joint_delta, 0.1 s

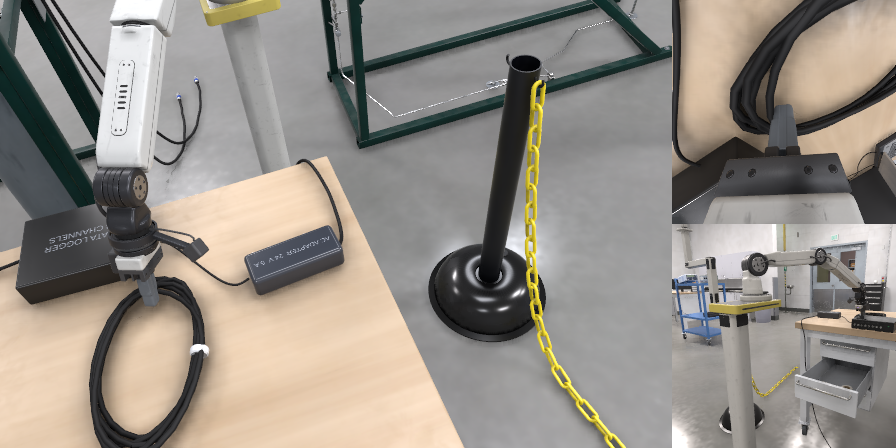R joints 25 77 43 0 40 88, 735 -292 381, 31 -14 -94, 87 -36 34, 0. Camera 1305 -96 1084, -64 13 -75, 30 95 -10

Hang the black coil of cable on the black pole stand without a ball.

R506476522502529472500
